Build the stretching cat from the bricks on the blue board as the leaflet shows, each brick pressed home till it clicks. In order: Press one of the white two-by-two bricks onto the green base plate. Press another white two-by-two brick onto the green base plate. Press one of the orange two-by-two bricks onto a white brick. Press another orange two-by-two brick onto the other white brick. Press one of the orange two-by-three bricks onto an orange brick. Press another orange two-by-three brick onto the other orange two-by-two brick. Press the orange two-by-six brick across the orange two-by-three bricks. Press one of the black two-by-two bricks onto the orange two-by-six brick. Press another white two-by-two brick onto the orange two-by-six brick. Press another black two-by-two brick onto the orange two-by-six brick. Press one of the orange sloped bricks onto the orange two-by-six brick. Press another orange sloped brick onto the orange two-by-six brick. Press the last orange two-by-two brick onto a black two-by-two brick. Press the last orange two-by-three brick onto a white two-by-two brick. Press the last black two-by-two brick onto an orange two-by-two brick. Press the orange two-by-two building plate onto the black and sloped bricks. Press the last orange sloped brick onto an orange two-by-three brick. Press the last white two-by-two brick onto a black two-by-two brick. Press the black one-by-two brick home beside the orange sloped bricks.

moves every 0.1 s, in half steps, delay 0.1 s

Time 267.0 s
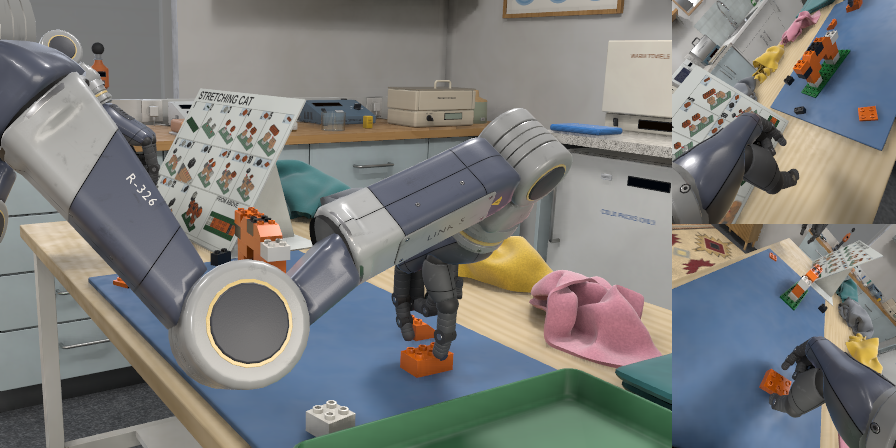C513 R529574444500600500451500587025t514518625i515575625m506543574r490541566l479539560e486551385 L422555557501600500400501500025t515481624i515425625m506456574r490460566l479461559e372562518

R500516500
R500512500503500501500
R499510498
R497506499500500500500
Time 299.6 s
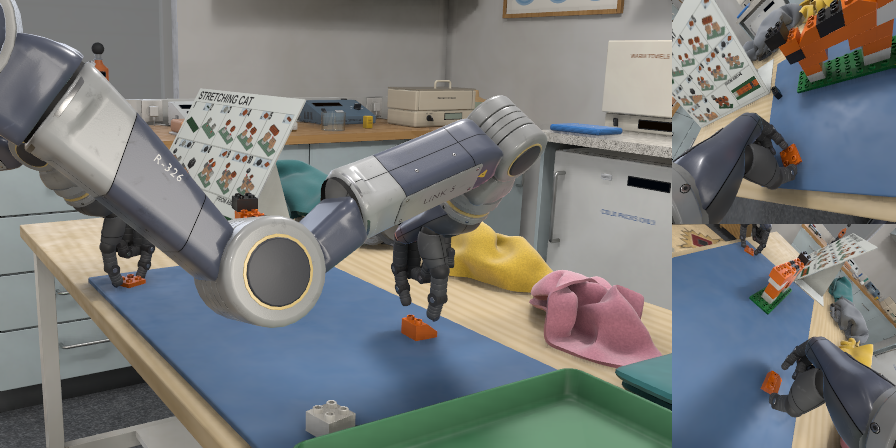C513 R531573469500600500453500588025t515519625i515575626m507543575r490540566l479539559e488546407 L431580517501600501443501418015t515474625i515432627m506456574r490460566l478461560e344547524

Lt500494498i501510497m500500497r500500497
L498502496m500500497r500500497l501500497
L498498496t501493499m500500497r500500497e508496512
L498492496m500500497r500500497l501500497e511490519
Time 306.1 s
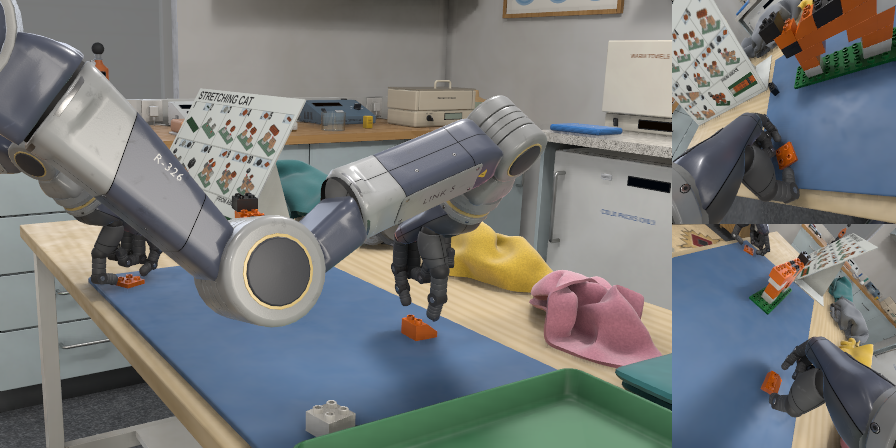C513 R531573469500600500453500588025t515519625i515575626m507543575r490540566l479539559e488546407 L431583516500600501444501417027t516482606i516424608m506456574r490460566l479461560e346542530

hold
L499500498
hold
L499502498
hold
L497502499
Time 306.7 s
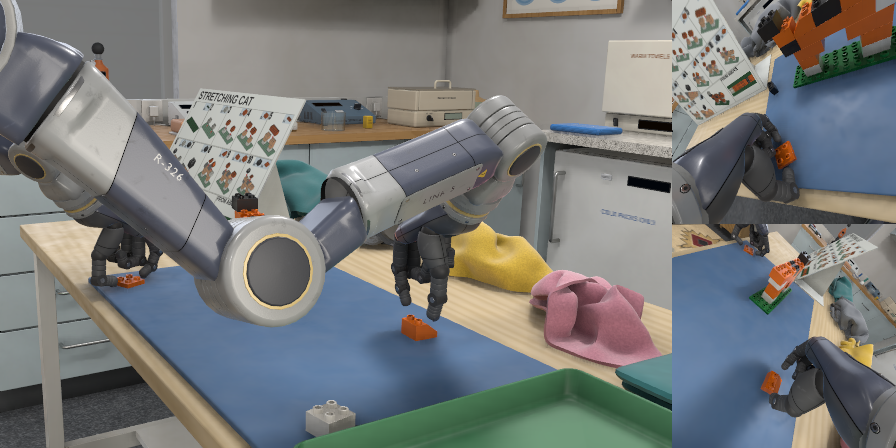C513 R531573469500600500453500588025t515519625i515575626m507543575r490540566l479539559e488546407 L431584516500600501444501417027t516482606i516424608m506456574r490460566l479461560e346542530

hold
L499502498
L499502498
hold
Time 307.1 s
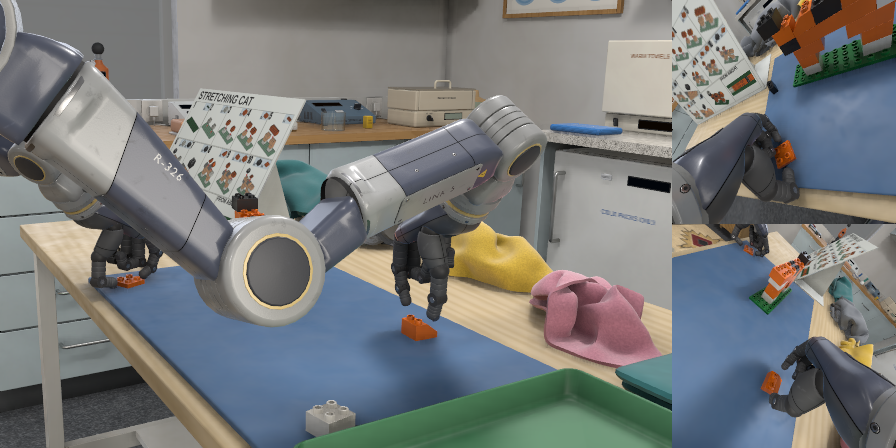C513 R531573469500600500453500588025t515519625i515575626m507543575r490540566l479539559e488546407 L431584516500600501444501417027t516482606i516424608m506456574r490460566l479461560e345542530

hold
L499500498
L499502498
L499504498
L499504498
hold
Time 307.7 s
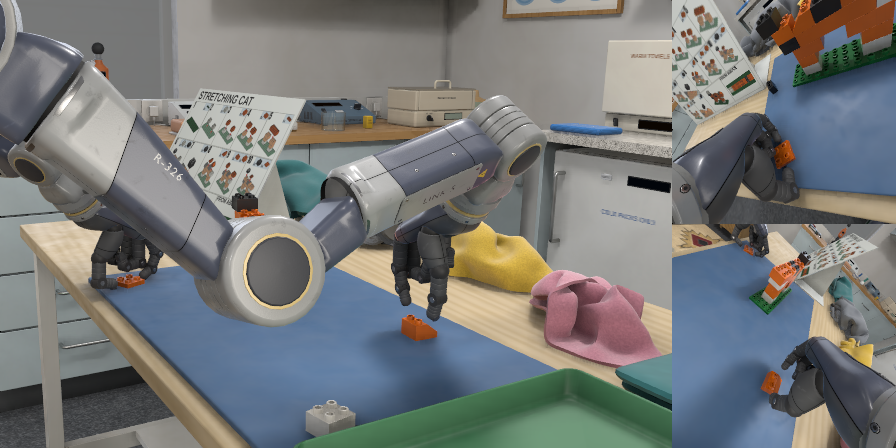C513 R531573469500600500453500588025t515519625i515575626m507543575r490540566l479539559e488546407 L431585516500600501444501417027t516482606i516424607m506456574r490460566l479461560e345542530

L499502498
Li500501500
hold
Lt501494500i501506500
L499500498t501488500i501512500
Li501512501
Li501511501
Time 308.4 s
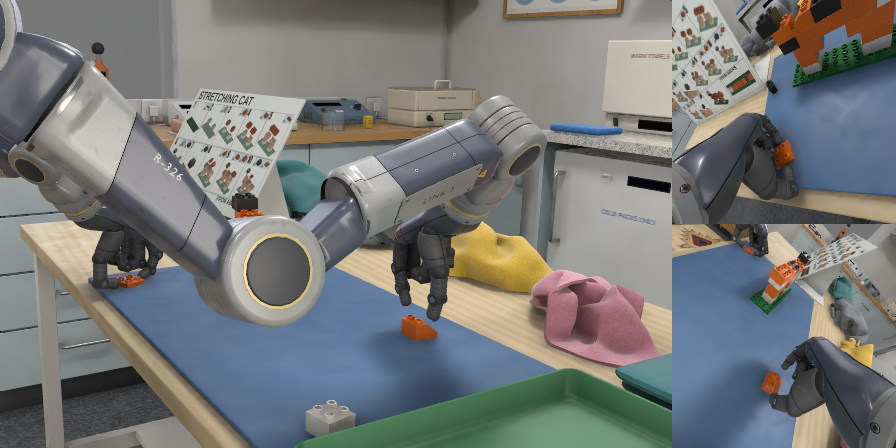C513 R531573469500600500453500588025t515519625i515575626m507543575r490540566l479539559e488546407 L431585516500600501444501417019t517477606i517430607m506456574r490460566l479461560e346542530

Lt499505499i500501499r500500499
Lt500502498i501502497m500500497r500500497l500500498
hold
L499496498t501496499i501503499m500500497r500500497l500500497
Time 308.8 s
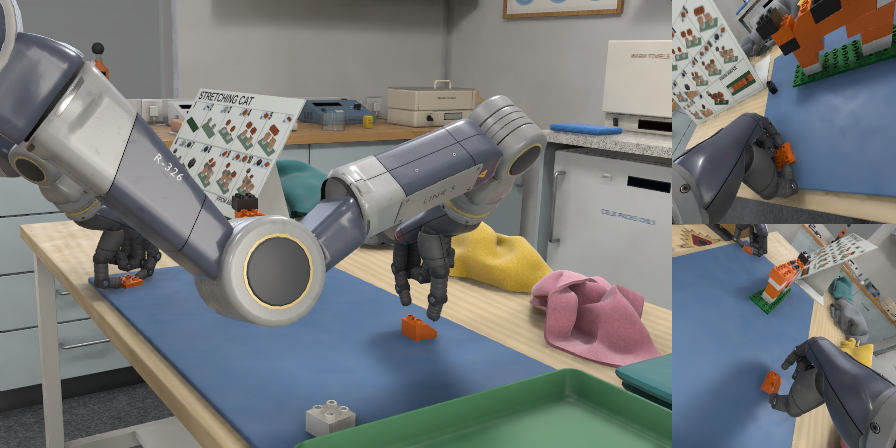C513 R531573469500600500453500588025t515519625i515575626m507543575r490540566l479539559e488546407 L431585516500600501444501417018t516478606i517433607m506456574r490460565l479461559e346542530

L499492498i500503500m500500497r500500497e504494509
L497490499m500500497r500500497l501500498e507488516
L498486501t500497499i500505499m500500497r500500497l501499498e508486518
L497482499m500500497l500499498
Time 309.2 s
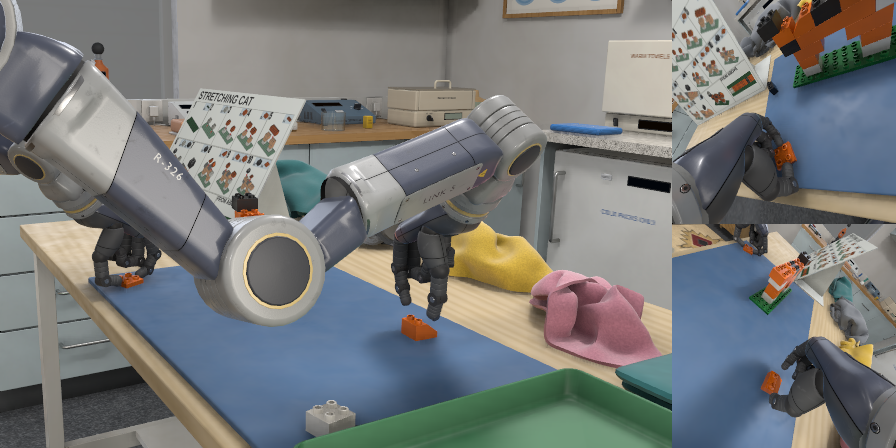C513 R531573469500600500453500588025t515519625i515575626m507543575r490540566l479539559e488546407 L431584516500600501444501417016t517476606i517433607m506456570r490460562l479461556e346540532

L497480499m500500497r500499498l500500498e507494510
L497484499
L499492498t499498499m500499498r500499498l500499498
hold
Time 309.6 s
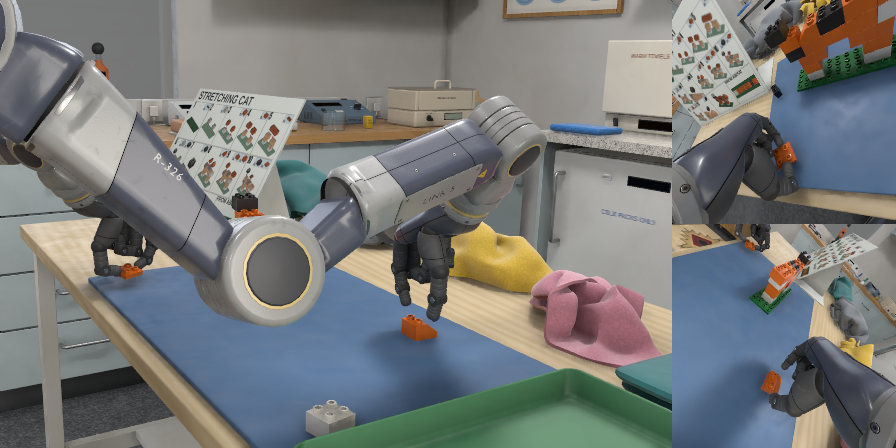C513 R531573469500600500453500588025t515519625i515575626m507543575r490540566l479539559e488546407 L430580516500600501444501417016t518475607i517433608m506456566r490460559l479460554e348539534

hold
Lr500499499
hold
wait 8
L505486498
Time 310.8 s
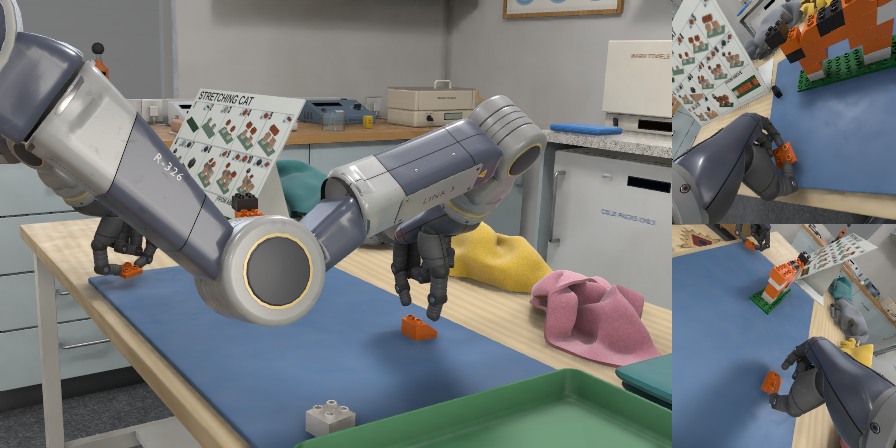C513 R531573469500600500453500588025t515519625i515575626m507543575r490540566l479539559e488546407 L430580516500600501444501417016t517475607i517433608m506455564r490458557l478459552e348539534

L512472497
L519460494
L525452493500502500500
L532450492498506501500
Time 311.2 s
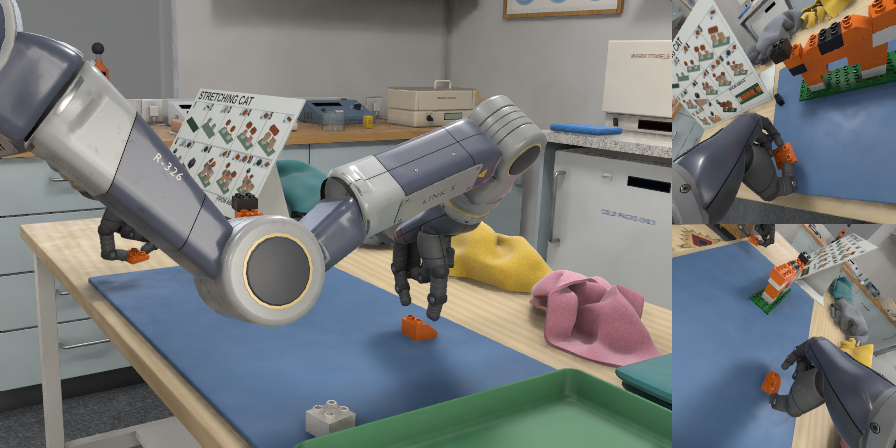C513 R531573469500600500453501588025t515519625i515575626m507543575r490540566l479539559e488546407 L433574516500600501444501417016t517475607i517433608m506455564r490458557l478459552e353542534

L535454491497512499500
L537462490495520498500
L536468488494528496500
L535472486493530494500e516486517
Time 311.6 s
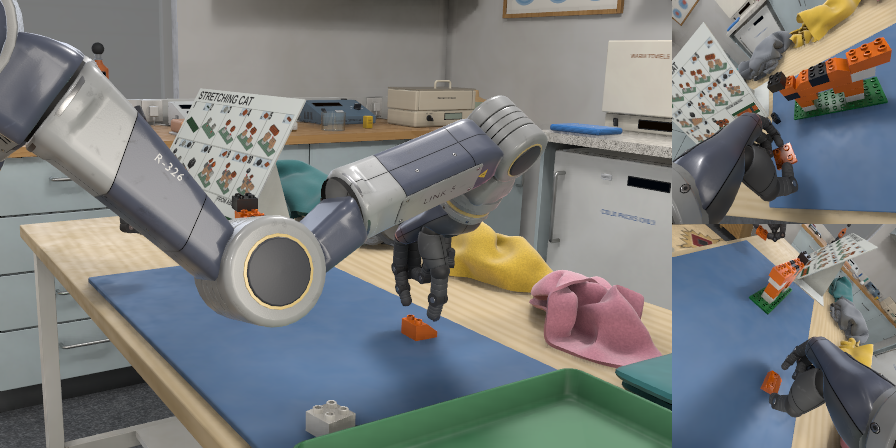C513 R531573469500600500453500588025t515519625i515575626m507543575r490540566l479539559e488546407 L441564514501600498436499423016t517475607i517433608m506455564r490458557l478459552e365546535

L537474485491530495500
L539474485492532497500
L541474484492532497500
L540474486491530495500
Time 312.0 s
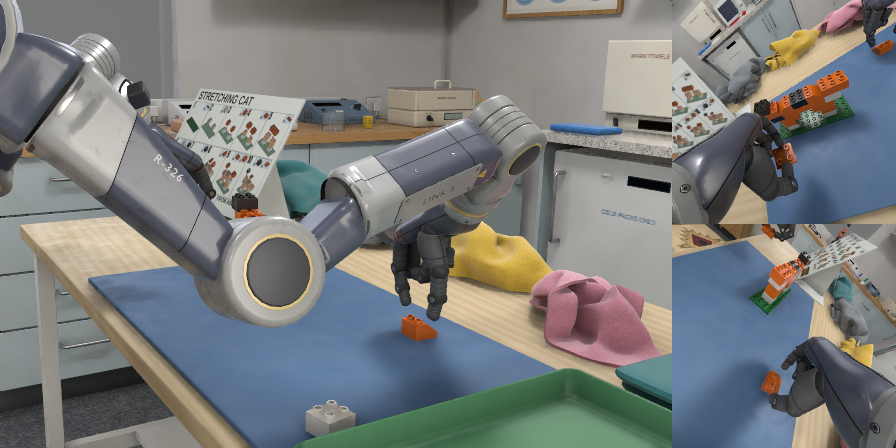C513 R531573469500600500453500588025t515519625i515575626m507543575r490540566l479539559e488546407 L451558511502600491418496443016t517475607i517433608m506455564r490458557l478459552e370543539

L543476489493528494500
L552480494496520495500
L561486499497512497500e549480517
L567494507
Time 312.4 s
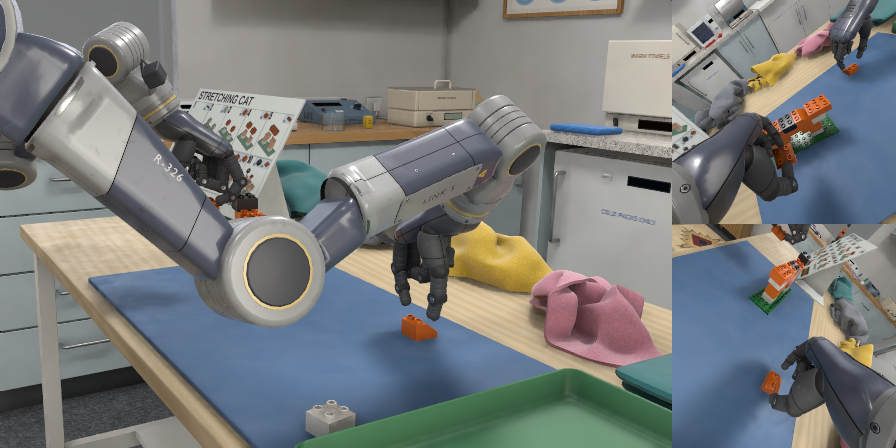C513 R531573469500600500453501588025t515519625i515575626m507543575r490540566l479539559e488546407 L462553509502599486409496459016t517475607i517433608m506455564r490458557l478459552e378540542

L567498512
L555500510
L543500509
L528506505
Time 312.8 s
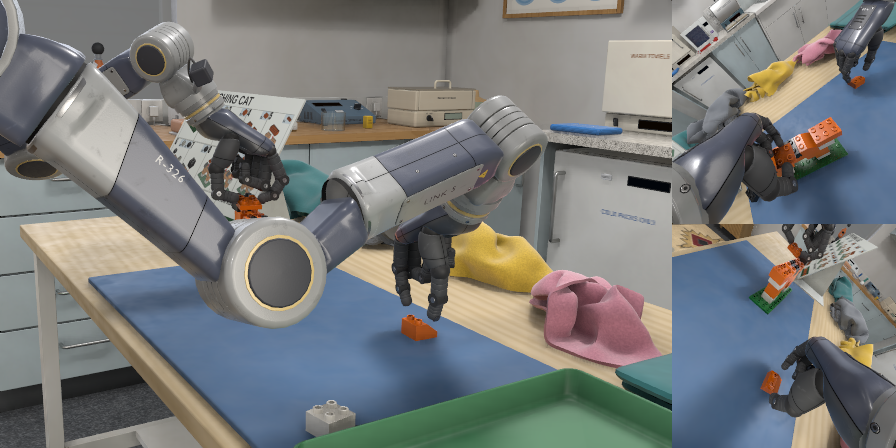C513 R531573469500600500453500588025t515519625i515575626m507543575r490540566l479539559e488546407 L476553511502599485408496461016t517475607i517433608m506455564r490458557l478459552e389537544

L513512501
L504510500
L502508499e496498500
L499506498
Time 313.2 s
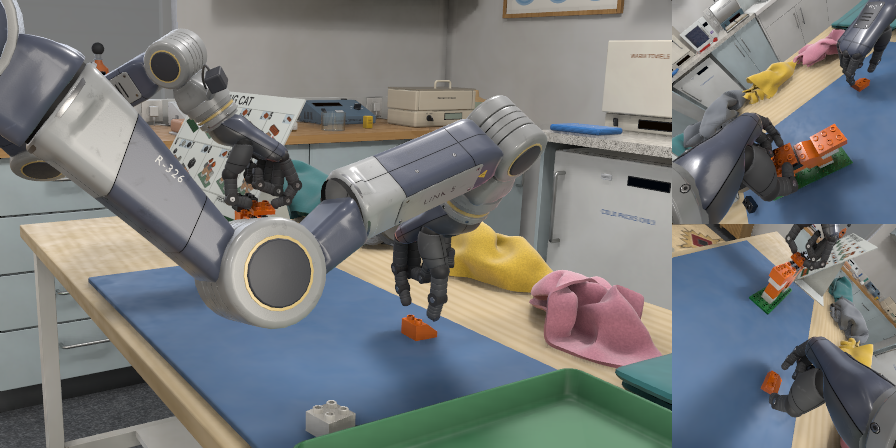C513 R531573469500600500453500588025t515519625i515575626m507543575r490540566l479539559e488546407 L480555512502599485408496461016t517475607i517433608m506455564r490458557l478459552e391537544

L499504498
hold
hold
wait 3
L496500500501502497500
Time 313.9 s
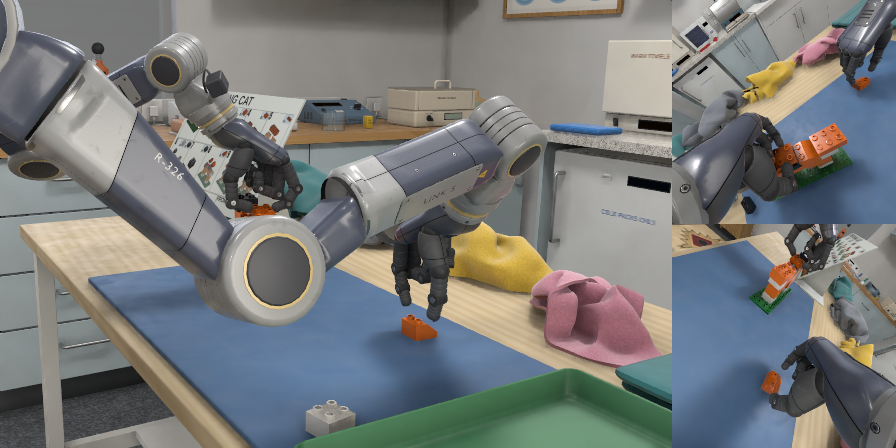C513 R531573469500600500453500588025t515519625i515575626m507543575r490540566l479539559e487546407 L480556512503599485408496460016t517475607i517433608m506455564r490458557l478459552e391537544

L494500501500504496500
hold
hold
L499500498
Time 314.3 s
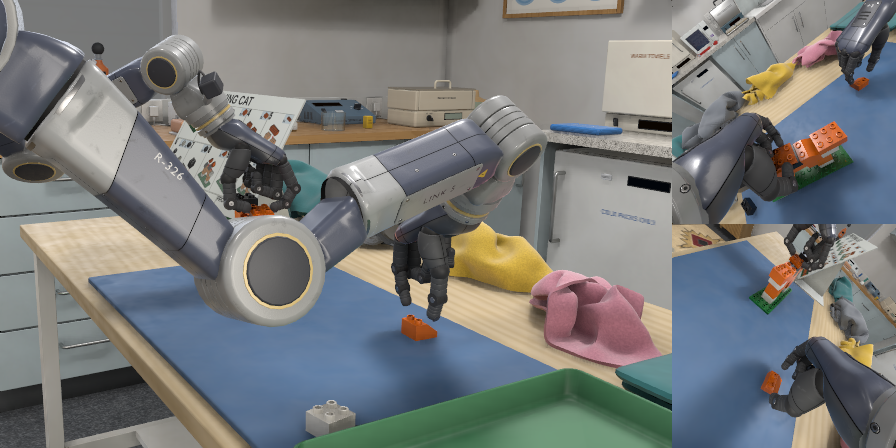C513 R531573469500600500453500588025t515519625i515575626m507543575r490540566l479539559e487546407 L479556512504599485408498462016t517475607i517433608m506455564r490458557l478459552e389538543

L501502497502500499500
L499504498
L499504498
L498506501
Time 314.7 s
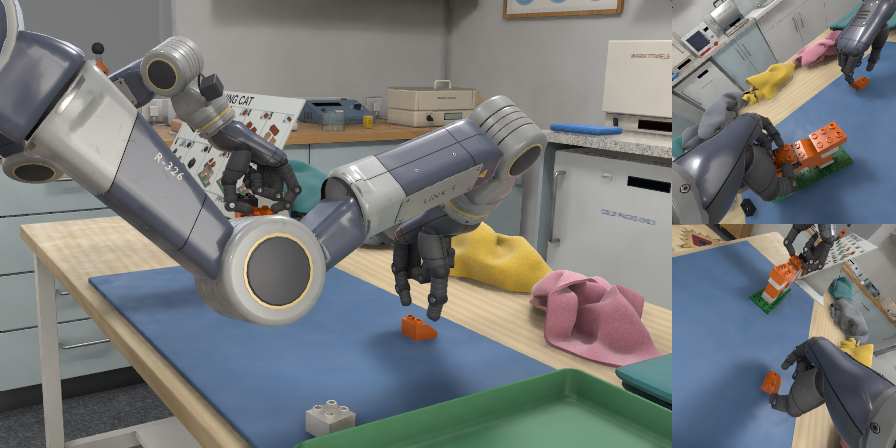C513 R531573469500600500453500588025t515519625i515575626m507543575r490540566l479539559e487546407 L479557512504599486407499462016t517475607i517433608m506455564r490458557l478459552e389538543

L497506499
hold
hold
hold
L499500498
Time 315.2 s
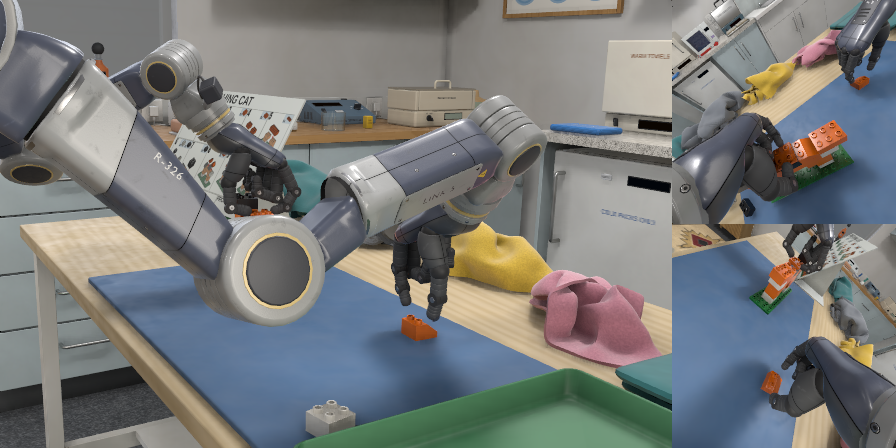C513 R531573469500600500453500588025t515519625i515575626m507543575r490540566l479539559e487546407 L479558512505599486408499462016t517475607i517433608m506455564r490458557l478459552e388539543

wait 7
Lt499499499i500504499
Lt500499500i500501500
Lt500501500i500499500
Lt500503500i500497500
Lt500504501i500496500
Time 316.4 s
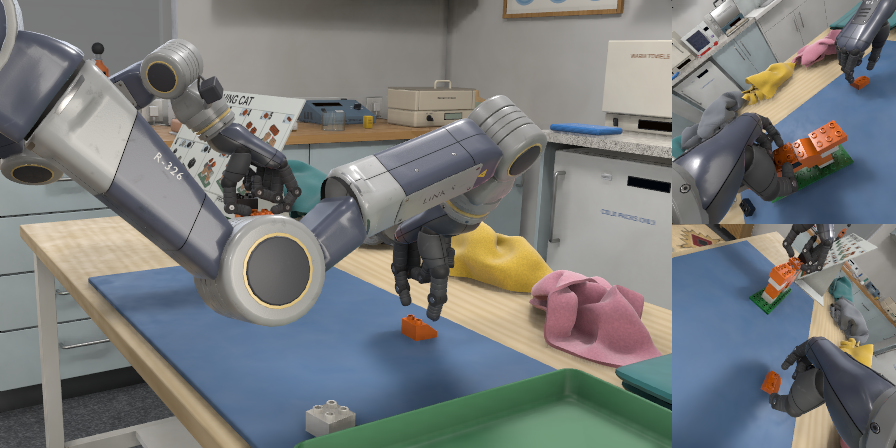C513 R531573469500600500453500588025t515519625i515575626m507543575r490540566l479539559e487546407 L479558512504599486408499462017t517476607i517433608m506455564r490458557l478459552e388538543

L499498498t499505500i499495500m500500501
Lt499505500i499493500m500501505r500500503l500501502
Lt499503499m500501507r500501504l500502505
Lm500501506
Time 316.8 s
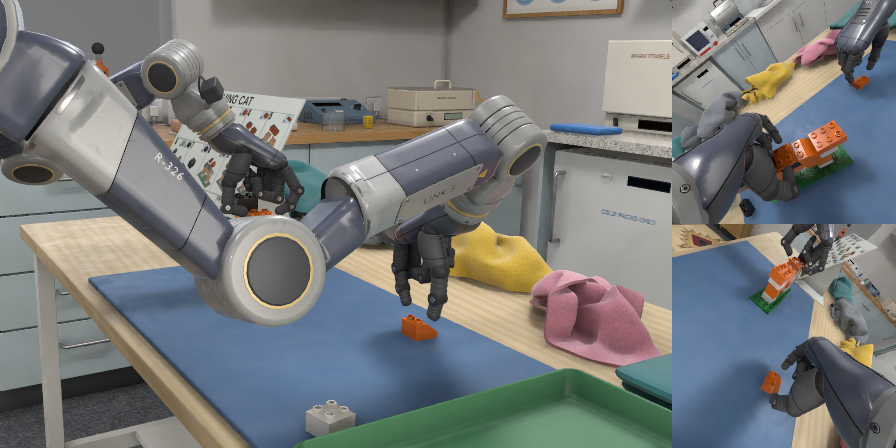C513 R531573469500600500453500588025t515519625i515575626m507543575r490540566l479539559e487546407 L479558512504599486407499462026t516482607i516426608m506456568r490458559l478460553e389538543

Lm500500504r500502504l500500503
L497498499m500500503l500500503
L498492501r500501503l501500502
L498484501
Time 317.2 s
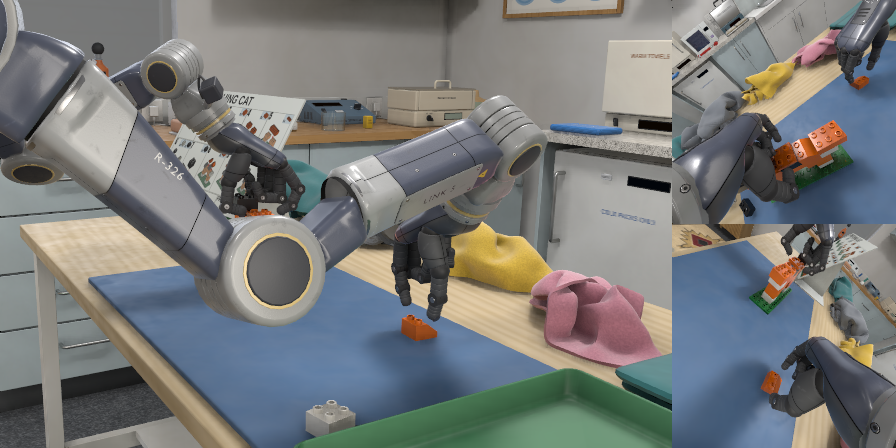C513 R531573469500600500453500588025t515519625i515575626m507543575r490540566l479539559e487546407 L479557512504599486408499462027t516482607i516424608m506456574r490461563l478461558e388538543

L495476498503500501500r500500502l500500501
L489470494505500502500l500500501
L483474490510500502500r500499501
L477482488513500505500
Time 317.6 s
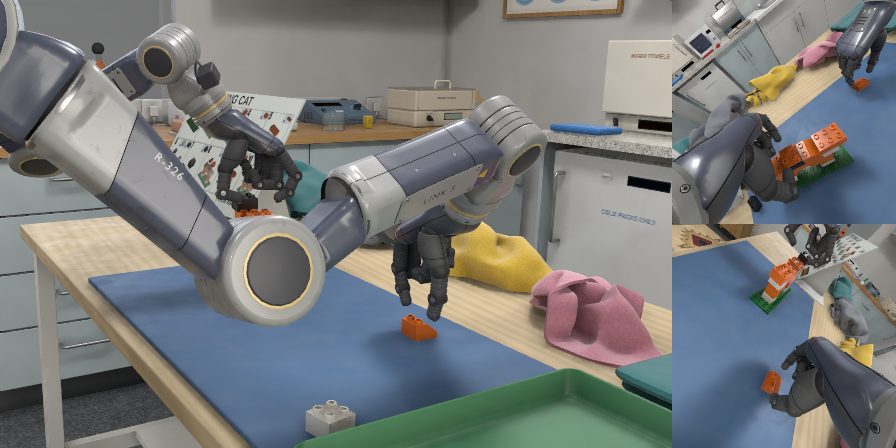C513 R531573469500600500453500588025t515519625i515575626m507543575r490540566l479539559e487546407 L478553512504599488408499462027t516482607i516424608m506456574r490461565l479461559e390536544

L476486486513500505500
L479490487512498503500
L485494491510498502500
L490496493505500502500
